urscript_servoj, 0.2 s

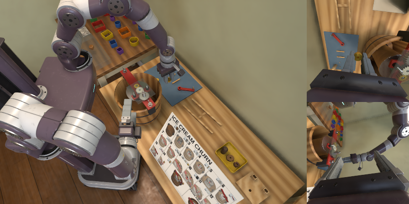R joints 14 29 46 101 -107 -91 93, 331 -36 391, -6 100 0, 0 0 100, 94. L joints 5 30 35 87 -1 27 119, 460 227 237, 1 1 -100, -83 -55 -1, 24. Torso joints 830. Base. Camera 504 -405 1078, -11 50 -86, 99 9 -8
servoj([0.2419, 0.5074, 0.8014, 1.7697, -1.8756, -1.5932, 1.6280]) # right
rq_move(0) # right
servoj([0.0933, 0.5295, 0.6087, 1.5165, -0.0109, 0.4710, 2.0730]) # left
rq_move(191) # left
set_torso([0.830])
set_base([0.000, 0.000, 0.0000])

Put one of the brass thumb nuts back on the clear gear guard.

servoj([0.2426, 0.5064, 0.8015, 1.7708, -1.8745, -1.5921, 1.6281]) # right
servoj([0.0476, 0.3257, 0.6227, 1.6913, -0.0066, 0.5058, 2.4026]) # left
rq_move(255) # left
set_base([0.000, 0.000, 0.0001])
